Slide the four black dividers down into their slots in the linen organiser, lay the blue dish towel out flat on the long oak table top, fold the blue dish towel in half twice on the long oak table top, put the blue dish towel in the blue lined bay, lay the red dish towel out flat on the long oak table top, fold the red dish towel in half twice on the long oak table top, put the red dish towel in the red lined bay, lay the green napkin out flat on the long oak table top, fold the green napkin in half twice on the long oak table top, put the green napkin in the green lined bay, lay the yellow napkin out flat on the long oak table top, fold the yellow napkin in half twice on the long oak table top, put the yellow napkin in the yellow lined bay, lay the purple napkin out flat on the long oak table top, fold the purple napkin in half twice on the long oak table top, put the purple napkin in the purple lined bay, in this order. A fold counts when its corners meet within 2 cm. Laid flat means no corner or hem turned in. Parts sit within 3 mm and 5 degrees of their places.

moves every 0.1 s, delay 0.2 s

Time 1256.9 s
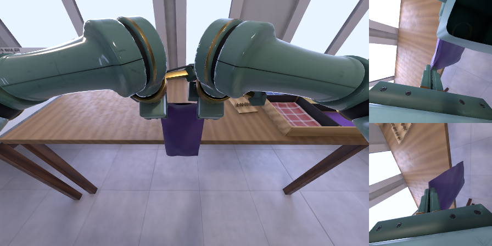C542 R514554328495574567497567426002e587529297 L487553327503575567504566425002e415529296 E500542

R501521510e501526501 L499521510
R501518514501500500500e499527500 L499518513501500500500
R500515518 L499516517
R500513521 L499513521502500500500
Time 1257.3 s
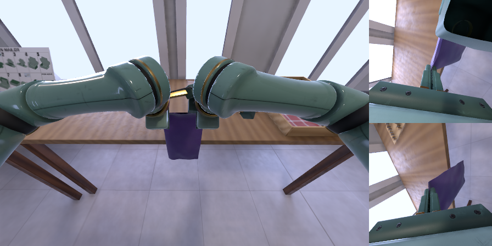C542 R514564331495574567497567426002e587539298 L487563330503575567504566425002e415539297 E500542

R500513522502500500500 L500511523
R500512523 L500511524
R500512523 L499511523501500500500
R500511524 L499510524502500500500
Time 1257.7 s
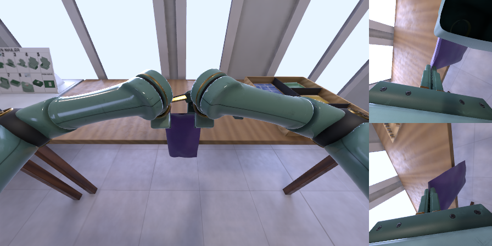C542 R514571340496573568497568427002e586549297 L487570339503573568504568426002e415548297 E500542

R500510524502500500500 L500510525
R501509524 L500509525502500499500
R501508525502500501500 L500508524
R501506525503500501500 L500506525503500500500
